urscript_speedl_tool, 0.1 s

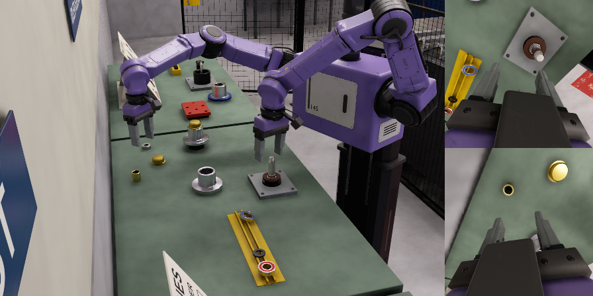R -274 615 1342, 1 100 0, 53 0 85, 55. L 113 628 1234, -6 100 6, 82 2 57, 64. Base. Camera 766, -2 44 90, 100 4 0

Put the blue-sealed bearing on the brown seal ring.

speedl(in_tool([0.000, 0.000, 0.000, 0.00, 0.00, 0.00]), a=5) # right
rq_move(106) # right
speedl(in_tool([-0.030, -0.066, -0.012, 0.05, 0.13, -0.66]), a=5) # left
rq_move(82) # left
set_base([0.000, 0.000, 0.00])
